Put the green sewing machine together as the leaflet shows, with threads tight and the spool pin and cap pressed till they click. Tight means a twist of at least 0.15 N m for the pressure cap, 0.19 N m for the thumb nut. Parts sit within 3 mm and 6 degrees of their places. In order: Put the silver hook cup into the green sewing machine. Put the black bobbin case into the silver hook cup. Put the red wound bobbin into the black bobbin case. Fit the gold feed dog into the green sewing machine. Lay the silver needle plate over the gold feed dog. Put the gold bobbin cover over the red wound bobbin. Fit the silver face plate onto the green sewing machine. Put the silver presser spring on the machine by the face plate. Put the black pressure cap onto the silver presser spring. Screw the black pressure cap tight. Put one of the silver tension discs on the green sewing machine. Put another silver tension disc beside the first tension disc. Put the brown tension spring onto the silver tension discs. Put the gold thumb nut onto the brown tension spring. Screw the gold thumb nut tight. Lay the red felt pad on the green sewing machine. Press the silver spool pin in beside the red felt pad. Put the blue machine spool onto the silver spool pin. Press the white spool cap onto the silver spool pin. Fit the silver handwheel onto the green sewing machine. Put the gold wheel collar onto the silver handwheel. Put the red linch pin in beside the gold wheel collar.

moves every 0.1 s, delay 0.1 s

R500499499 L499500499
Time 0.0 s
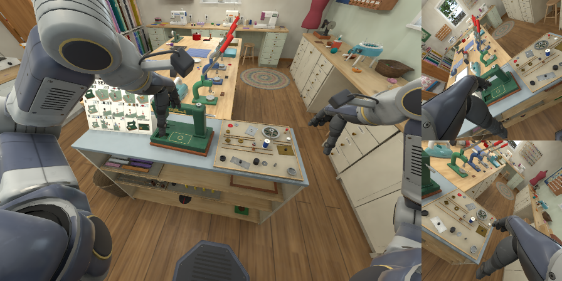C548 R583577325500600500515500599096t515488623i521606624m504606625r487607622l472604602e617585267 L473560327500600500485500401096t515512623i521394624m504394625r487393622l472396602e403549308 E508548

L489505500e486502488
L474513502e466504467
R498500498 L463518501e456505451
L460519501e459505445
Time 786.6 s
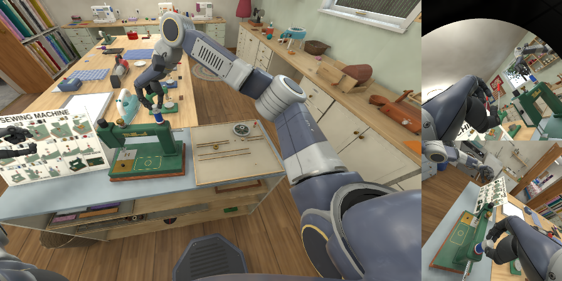C549 R452574354499600497400499507014t514532624i523560625m506562625r490543556l478542551e545552328 L359588326568541561471591471012t517472606i517434608m506457574r490460566l479461559e380584256 E489550

R501501499499500500500
R502501499498500500500
R502500499498500500500
R502501500
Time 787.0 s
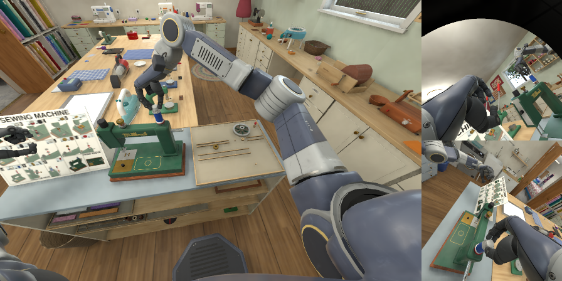C549 R452574354499600495400499507014t514532624i523560625m506562625r490543556l478542551e545552328 L359588326568541561471591471012t517472606i517434608m506457574r490460566l479461559e380584256 E489550

R502501500499500500500
hold
R501499499
hold
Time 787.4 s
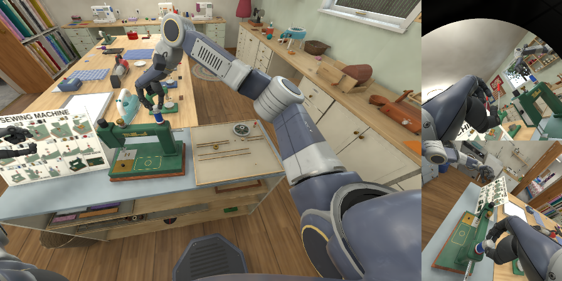C549 R452575354499600493400499507014t514532624i523560625m506562626r490543556l478542551e544553328 L359588326568541561471591471012t517472606i517434608m506457574r490460566l479461559e380584256 E489550

hold
hold
Rt502509498
hold
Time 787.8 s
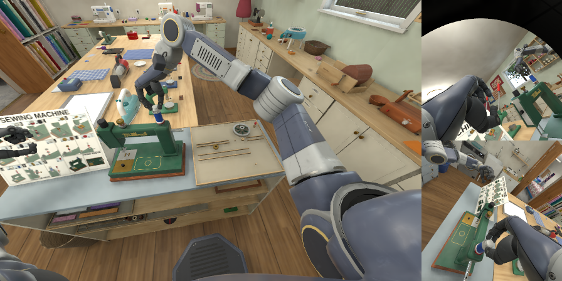C549 R452575354499600494400499507014t514532624i523560625m506562626r490543556l478542551e544553328 L359588326568541561471591471012t517472606i517434608m506457574r490460566l479461559e380584256 E489550

hold
Rt501515496i499491497m500493497l500500501
Rt502521493i499488496m500490496
Rt502522492m500490495
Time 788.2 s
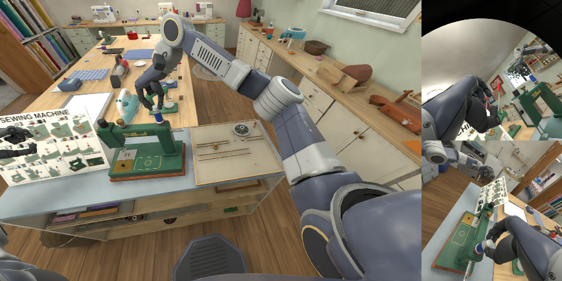C549 R452575354499600494400499507014t514532624i524560625m506561625r490543556l478542551e544553328 L359588326568541561471591471012t517472606i517434608m506457574r490460566l479461559e380584256 E489550

Rt502522492m500489495
Rl500500499
Rt503522492
hold
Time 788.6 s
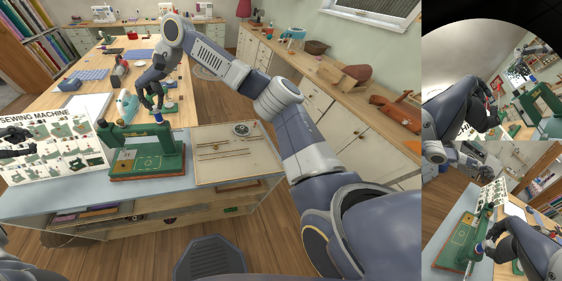C549 R452575354499600494400499507013t514532624i525559625m507561625r490543556l478542551e544553328 L359588326568541561471591471012t517472606i517434608m506457574r490460566l479461559e380584256 E489550

hold
R502500499
R502501499
R502502499
R501502499
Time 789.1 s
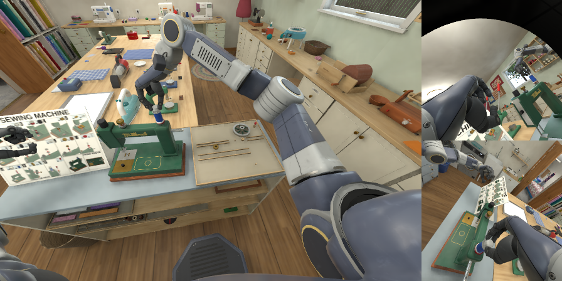C549 R452575354499600494400499507013t514532624i525559625m507561625r490543556l478542551e544553328 L359588326568541561471591471012t517472606i517434608m506457574r490460566l479461559e380584256 E489550

Ri497488495
hold
hold
hold
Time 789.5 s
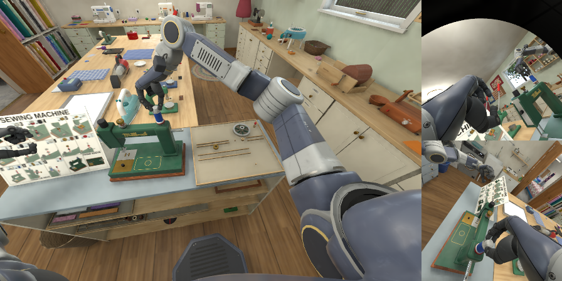C549 R452576354499600494400499507013t514532624i525559625m507561625r490543556l478542551e544553328 L359588326568541561471591471012t517472606i517434608m506457574r490460566l479461559e380584256 E489550

hold
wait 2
R502501498t505528489i497486494m499486494
R502502498t505530488i496485494
R502502499
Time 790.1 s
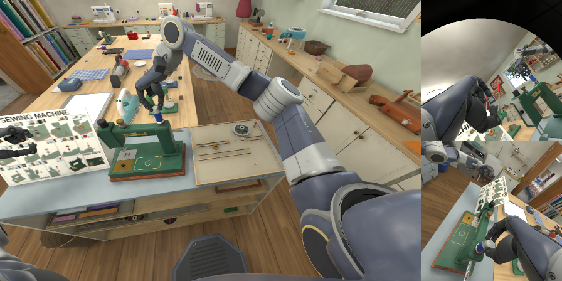C549 R452576354499600494400499507012t515532624i524559625m507561625r490543556l478542551e545553328 L359588326568541561471591471012t517472606i517434608m506457574r490460566l479461559e380584256 E489550

R502503499t505530487m499486493
R502504498
R502505499
R502505499499500499500
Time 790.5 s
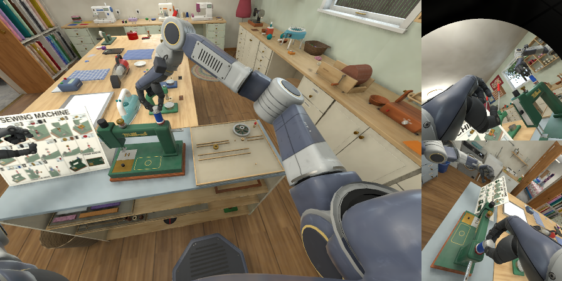C549 R452576354498600494400499507013t515532624i523560625m507561625r490543556l478542551e545554328 L359588326568541561471591471012t517472606i517434608m506457574r490460566l479461559e380584256 E489550

R502506498
hold
hold
hold
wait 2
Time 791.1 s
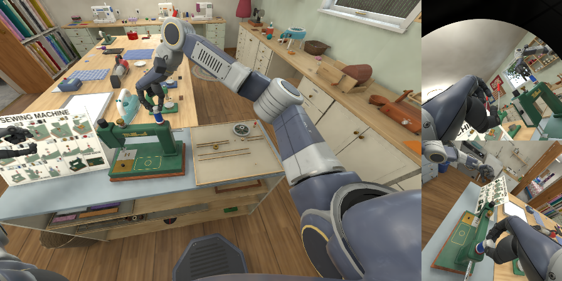C549 R452576354499600494400499507013t515532624i523560625m507561625r490543556l478542551e545554328 L358588326568541561471591471012t517472606i517434608m506457574r490460566l479461559e380584256 E489550

hold
hold
R502506498
R501507499
R502507498
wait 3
R502507498
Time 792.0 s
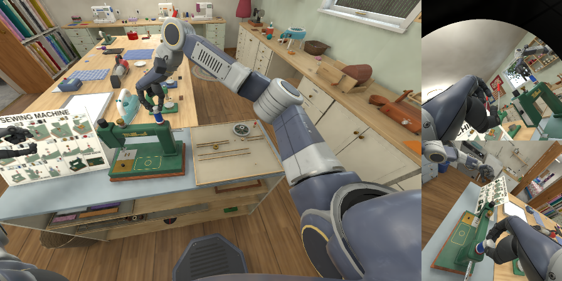C549 R452577354498600494400499507013t515532624i523560625m507561624r490543556l478542551e544554328 L358588326568541561471591471012t517472606i517434608m506457574r490460566l479461559e380584257 E489550

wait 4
R502505498
R501503498
R501501498
R502500498
R502499498
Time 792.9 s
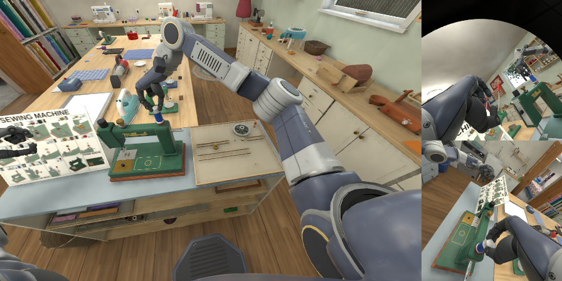C549 R452576354499600493400500507013t515532624i523560625m507561625r490543556l478542551e544554328 L358588326568541561471591471012t517472606i517434608m506457574r490460566l479461559e380584256 E489550

R501498498
R501498497
hold
hold
hold
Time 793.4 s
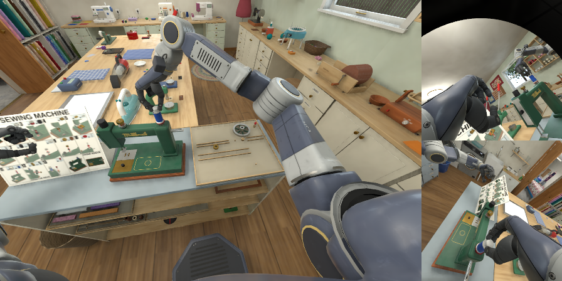C550 R452576354500600493400500507013t515532624i523560625m507561625r490543556l478542551e544553328 L358588326568541561471591471012t517472606i517434608m506457574r490460566l479461559e380584256 E489550

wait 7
R501497498
hold
R502496498
hold
hold
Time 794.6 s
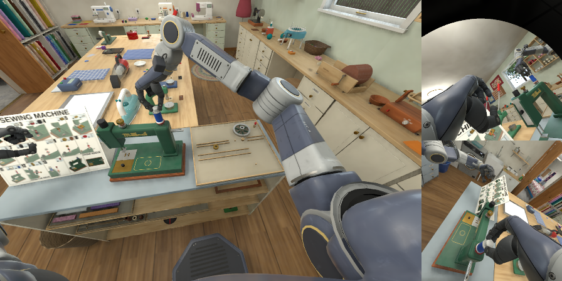C550 R452576354499600493400500507013t515532624i523560625m507561625r490543556l478542551e544553328 L359588326568541561471591471012t517472606i517434608m506457574r490460566l479461559e380584256 E489550

hold
hold
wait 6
R502498498500500501500t504529488
R502496498
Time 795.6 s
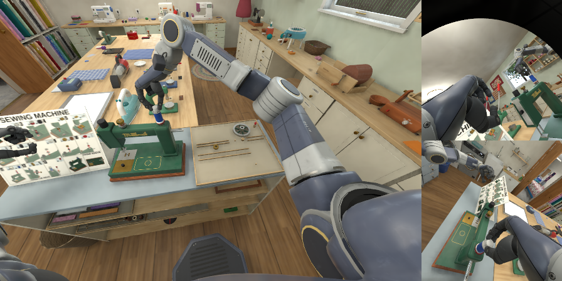C549 R452575354499600493400500507013t515533624i523560625m507561625r490543556l478542551e544553328 L359588326568541561471591471012t517472606i517434608m506457574r490460566l479461559e380584256 E489550

R502495498500500501500
R502495498500500501500
R503495498500500502500
R503495499
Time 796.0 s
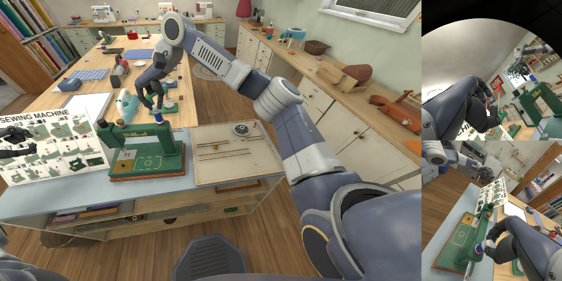C549 R452574354498600493400498507013t515532624i523560625m507561625r490543556l478542551e545553328 L359588326568541561471591471012t517472606i517434608m506457574r490460566l479461559e380584256 E489550

hold
hold
R501500499
hold
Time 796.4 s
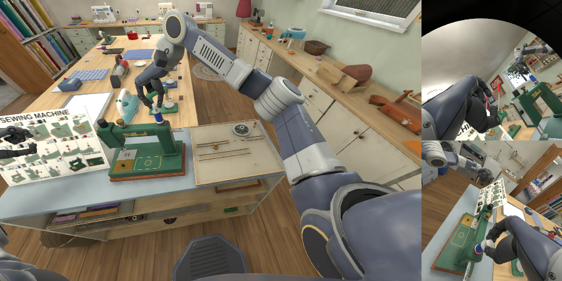C549 R453573354497600493400497507013t515532624i523560625m507561625r490543556l478542551e545553328 L358588326568541561471591471012t517472606i517434608m506457574r490460566l479461559e380584256 E489550

hold
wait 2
R501500499
R500501498e499497500
Le500498502
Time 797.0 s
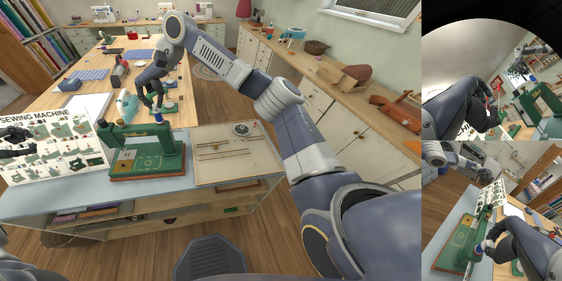C549 R452574354497600493400497507013t515532624i523560625m507561625r490543556l478542551e545553328 L358588326568541561471591471012t517472606i517434608m506457574r490460566l479461559e380584256 E489550

R502501499
hold
R502501499
hold
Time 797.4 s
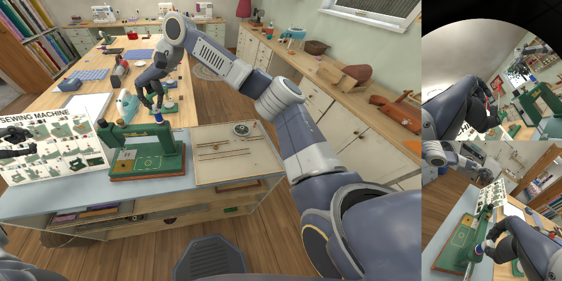C549 R452574354497600493400497507013t515532624i523560625m507561625r490543556l478542551e545553328 L359588326568541561471591471012t517472606i517434608m506457574r490460566l479461559e380584256 E489550

hold
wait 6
R501500500
hold
R502499500
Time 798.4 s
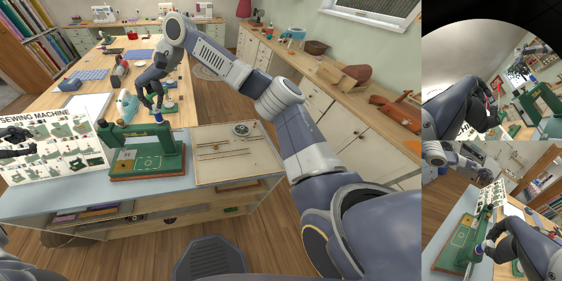C549 R452574354497600493400497507013t515532624i523560625m507561625r490543556l478542551e545553328 L359588326568541561471591471012t517472606i517434608m506457574r490460566l479461559e380584256 E489550

R502500500
R502501500
hold
hold
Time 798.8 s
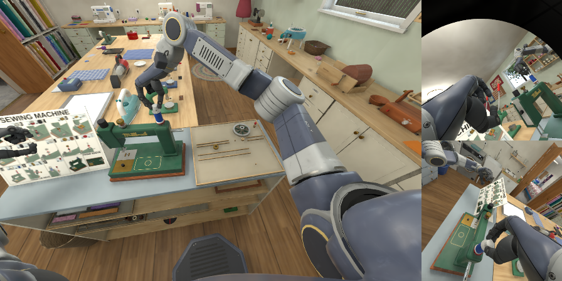C549 R452574354497600493400497507013t515532624i523560625m507561625r490543556l478542551e545553328 L359588326568541561471591471012t517472606i517434608m506457574r490460566l479461559e380584256 E489550

hold
hold
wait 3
R502500499500500501500
R502502499
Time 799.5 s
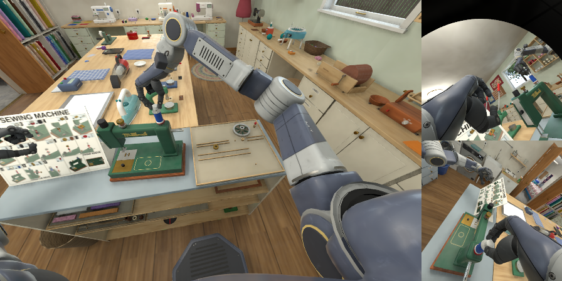C549 R452574354497600493400497507013t515532624i523560625m507561625r490543556l478542551e545553328 L359588326568541561471591471012t517472606i517434608m506457574r490460566l479461559e380584256 E489550

R502503498499500501500
R502503498499500502500
R501503499
R501503499
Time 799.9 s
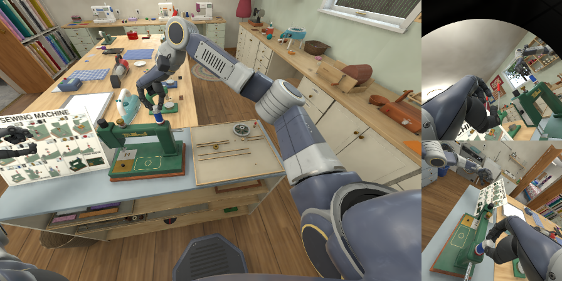C549 R452576354494600492400495507013t515532624i523560625m507561625r490543556l478542551e546555328 L359588326568541561471591471012t517472606i517434608m506457574r490460566l479461559e380584256 E489550

R501503498
R501504498
R501505499
R501505499
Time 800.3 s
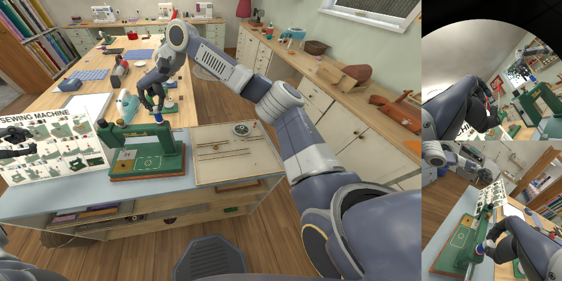C549 R452576354494600492400495507013t515532624i523560625m507561625r490543556l478542551e546556329 L358588326568541561471591471012t517472606i517434608m506457574r490460566l479461559e380584256 E489550

R501506498500500499500
R501507498
hold
R502507498
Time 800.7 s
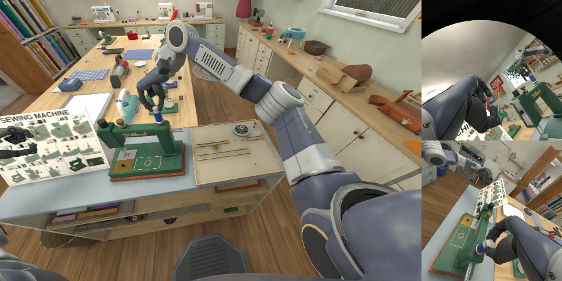C549 R452577354494600493400495507013t515532624i523560625m507561625r490543556l478542551e546556329 L358588326568541561471591471012t517472606i517434608m506457574r490460566l479461559e380584257 E489550

Rt503529488i499485494m498485494
hold
hold
Ri497488495m500487495
Ri496490496
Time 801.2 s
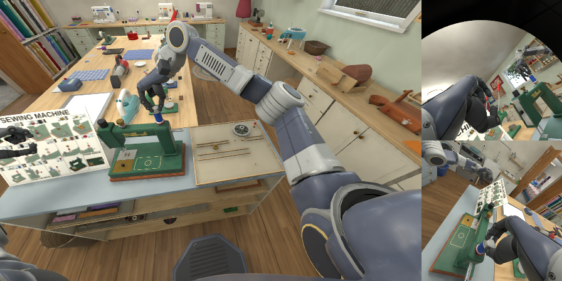C549 R452577354494600493400495507011t514533624i526557624m505560625r490543556l478542551e546556329 L358588326568541561471591471012t517472606i517434608m506457574r490460566l479461559e380584257 E489550

hold
hold
R500505499
R500503499t503521493i498491497m500490497
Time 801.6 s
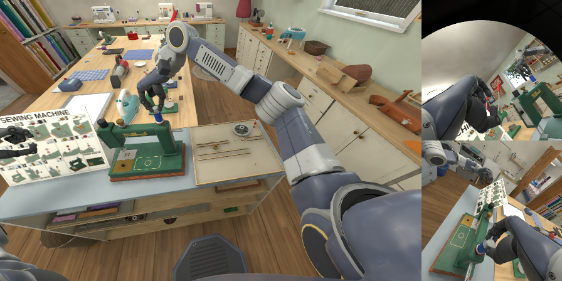C549 R452577354494600493400495507011t514533624i525558625m505561625r490543556l478542551e546556329 L358588327568541561471591471012t517472606i517434608m506457574r490460566l479461559e380584257 E489550

R500502500t502515496i498494498m500493498
R500501500t502511497i498496499m501494498
Rt501509498i498497499m501495498
R501501499t501508498i499497499m501496498
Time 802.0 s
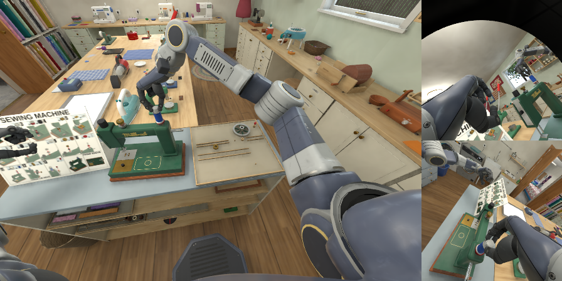C549 R452576354495600492400495507013t515532624i524559625m505561625r490543556l478542551e546556329 L358588326568541561471591471012t517472606i517434608m506457574r490460566l479461559e380584257 E489550

Rt500507498i499497499m500497499l501500501
Rt500506498i499498499m500498499r500499501
Rt500505499r500499502l501499502
Ri499499499r500499503l501499502
Rt500505499m501498500r500499503l501499503
R501500499t500505499i500498500
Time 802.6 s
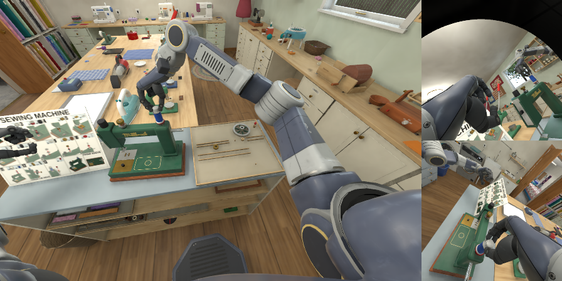C549 R452576354495600492400495507015t515531625i524560625m506561625r490542558l479541553e546556329 L358588326568541561471591471012t517472606i517434608m506457574r490460566l479461559e380584256 E489550

R501499499t500504499m500499500r500499502
R501498498l500500501
R501497498
R501497498i499498499r500500501l500500501
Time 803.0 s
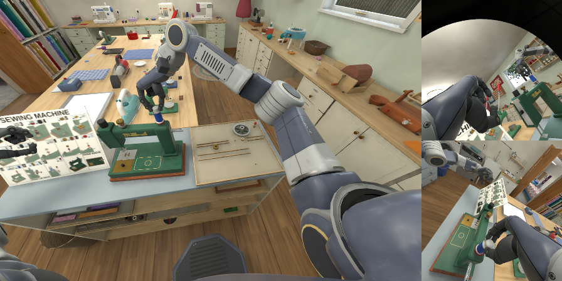C549 R452576354495600492400496507015t515530625i524560626m506561626r490541561l479540555e546555328 L358588326568541561471591471012t517472606i517434608m506457574r490460566l479461559e380584256 E489550

R501496498
Rr500500501
hold
Ri500499500
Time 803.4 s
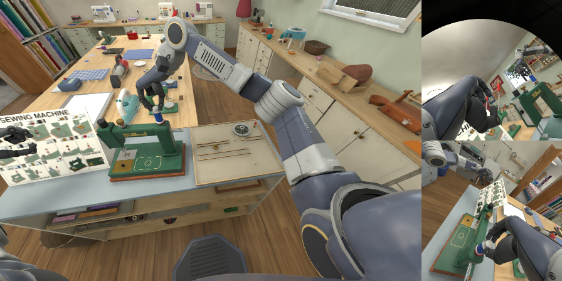C549 R452575354495600492400496507016t515530625i524560625m506561626r490541562l479540556e546555328 L358588326568541561471591471012t517472606i517434608m506457574r490460566l479461559e380584256 E489550

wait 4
Rt500502500i500499500m500499500
Rt500501500i500501500m500500501
Rt500499500i500502500m500502500
Rt500497500i500503500m500503500
Rt500496500i500504500m500504499
Rt500493500i500509500m500508500r500500501l500500501
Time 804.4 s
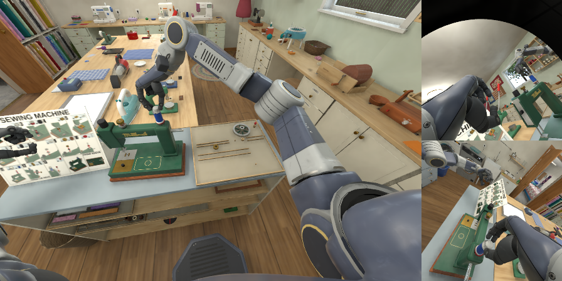C549 R452575354495600492400495507022t514527625i524563626m506564626r490541562l479540556e546555328 L359588326568541561471591471012t517472606i517434608m506457574r490460566l479461559e380584256 E489550

Rt500490500i500513500m500512500r500500502l500500502
R502500499m500510500r500499503
Rt501495499r500499503l500500502
Rr500500502
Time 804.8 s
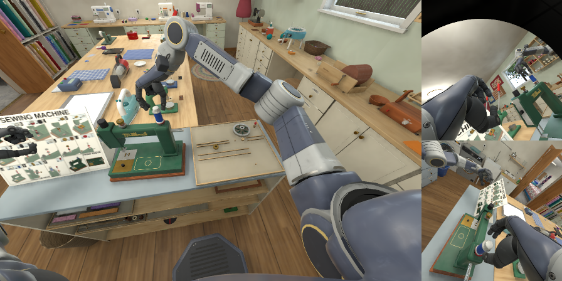C549 R452575354495600492400495507043t515518625i524576626m506576626r490540565l479540558e546555328 L359588326568541561471591471012t517472606i517434608m506457574r490460566l479461559e380584256 E489550

Rr500500501l500499502
hold
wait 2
R502495499
R503490499
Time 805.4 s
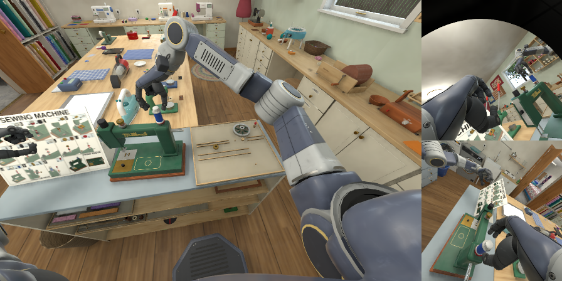C549 R452575354495600492400495507044t515517624i524576626m506576626r490540566l478539560e546555328 L359588326568541561471591471012t517472606i517434608m506457574r490460566l479461559e380584256 E489550

R504484500e497489499
R507482502500501500500e499487499
R517487506501504499500e510491499
R530495511502509498500e523496500
